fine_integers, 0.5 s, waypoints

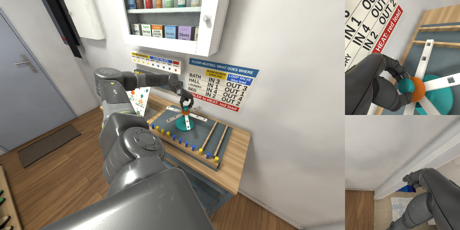R 540 -176 609, -1 0 -100, 100 0 -1, 96, tips 15 -12 123, 21 106 124, 4 106 125, -13 107 122, -28 104 102. L 373 600 178, 0 0 -100, -99 14 0, 26, tips 15 -26 124, 24 -67 126, 6 -67 125, -10 -43 56, -22 -42 51. Base. Head 65 40. Camera 27 79 637, 32 69 -65, 90 -43 0
54035,-17595,60913,-22157,-22202,55,9600,1496,-1195,12309,2111,10563,12425,395,10617,12531,-1254,10667,12163,-2815,10435,10223,37270,59969,17784,-20586,23726,93,2587,1510,-2620,12420,2440,-6713,12568,635,-6700,12545,-1016,-4298,5589,-2180,-4178,5058,0,0,0,11305,7064

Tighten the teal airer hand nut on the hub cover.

54031,-17564,60923,-22161,-22207,57,9600,1493,-1193,12310,2112,10562,12425,394,10616,12531,-1256,10666,12164,-2816,10434,10224,37225,59955,17738,-6890,30712,28,1104,1578,-3417,12329,2339,-6199,12466,634,-6300,12446,-1021,-4356,5555,-2138,-4178,5048,-6,11,2,11300,7065
